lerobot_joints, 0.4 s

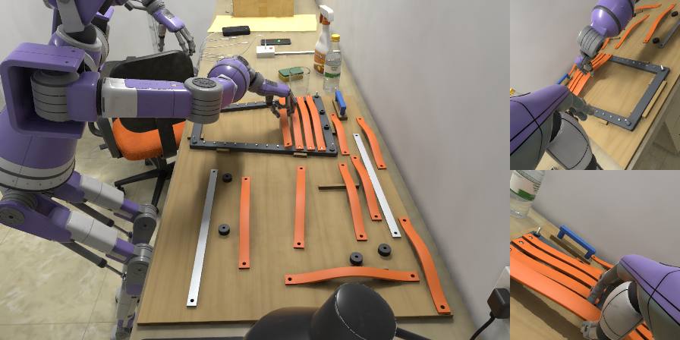R joints 109 -2 -94 69 28 -78 88, 643 110 835, 24 -4 -97, 96 -10 24, 19, tips 16 28 124, 24 63 125, 6 62 125, -10 36 63. L joints 100 125 -62 135 122 -54 -28, 304 357 986, 0 0 -100, -82 57 0, 96, tips 15 12 123, 21 -106 124, 4 -106 125, -13 -107 122. Torso joints 347. Base. Camera 390 -1019 1479, 10 79 -61, 99 -15 -3
{"right_j1.pos": 109.4, "right_j2.pos": -2.5, "right_j3.pos": -93.5, "right_j4.pos": 69.3, "right_j5.pos": 27.5, "right_j6.pos": -77.6, "right_j7.pos": 88.0, "right_grip.pos": 20, "right_thumb_x.pos": 15.7, "right_thumb_y.pos": 28.0, "right_thumb_z.pos": 124.1, "right_index_x.pos": 23.6, "right_index_y.pos": 62.9, "right_index_z.pos": 125.0, "right_middle_x.pos": 5.8, "right_middle_y.pos": 61.9, "right_middle_z.pos": 125.2, "right_ring_x.pos": -9.8, "right_ring_y.pos": 36.1, "right_ring_z.pos": 63.4, "left_j1.pos": 99.6, "left_j2.pos": 125.4, "left_j3.pos": -61.9, "left_j4.pos": 134.8, "left_j5.pos": 122.2, "left_j6.pos": -53.6, "left_j7.pos": -28.2, "left_grip.pos": 100, "left_thumb_x.pos": 15.1, "left_thumb_y.pos": 12.0, "left_thumb_z.pos": 123.1, "left_index_x.pos": 21.1, "left_index_y.pos": -105.7, "left_index_z.pos": 124.2, "left_middle_x.pos": 4.0, "left_middle_y.pos": -106.2, "left_middle_z.pos": 125.3, "left_ring_x.pos": -12.5, "left_ring_y.pos": -106.9, "left_ring_z.pos": 121.5, "t1.pos": 347.5, "forward.pos": 0.0, "left.pos": 0.0, "turn_left.pos": 0.0}

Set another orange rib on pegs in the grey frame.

{"right_j1.pos": 108.7, "right_j2.pos": -2.5, "right_j3.pos": -93.8, "right_j4.pos": 68.8, "right_j5.pos": 26.9, "right_j6.pos": -77.1, "right_j7.pos": 88.3, "right_grip.pos": 5, "right_thumb_x.pos": 16.2, "right_thumb_y.pos": 38.7, "right_thumb_z.pos": 121.3, "right_index_x.pos": 23.2, "right_index_y.pos": 59.3, "right_index_z.pos": 124.3, "right_middle_x.pos": 5.5, "right_middle_y.pos": 55.2, "right_middle_z.pos": 122.6, "right_ring_x.pos": -9.9, "right_ring_y.pos": 36.4, "right_ring_z.pos": 63.7, "left_j1.pos": 99.6, "left_j2.pos": 125.4, "left_j3.pos": -61.9, "left_j4.pos": 134.8, "left_j5.pos": 122.2, "left_j6.pos": -53.6, "left_j7.pos": -28.2, "left_grip.pos": 100, "left_thumb_x.pos": 15.0, "left_thumb_y.pos": 12.0, "left_thumb_z.pos": 123.1, "left_index_x.pos": 21.1, "left_index_y.pos": -105.7, "left_index_z.pos": 124.2, "left_middle_x.pos": 4.0, "left_middle_y.pos": -106.2, "left_middle_z.pos": 125.3, "left_ring_x.pos": -12.5, "left_ring_y.pos": -106.9, "left_ring_z.pos": 121.5, "t1.pos": 347.5, "forward.pos": 0.0, "left.pos": 0.0, "turn_left.pos": 0.0}
